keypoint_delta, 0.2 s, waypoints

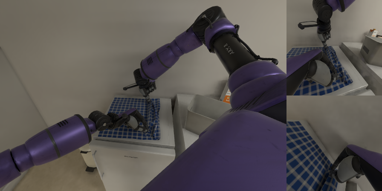R 52 673 926, 31 95 1, -1 -1 100, 0, tips 27 68 217, 29 93 218, 11 79 110, -17 75 98, -38 73 89. L 20 675 586, 67 73 -8, -12 0 -99, 0, tips 27 -76 214, 28 -101 219, 12 -79 109, -18 -75 98, -39 -73 89. Head -38 34. Camera 726, 0 57 82, 100 -1 0

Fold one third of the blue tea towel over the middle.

R483511501500501503499501503t502528489i505476489m500500500r500501500l501500501 L483510500500500503500500503t502481492i505530488m500500500r499500500l501500500 E500499
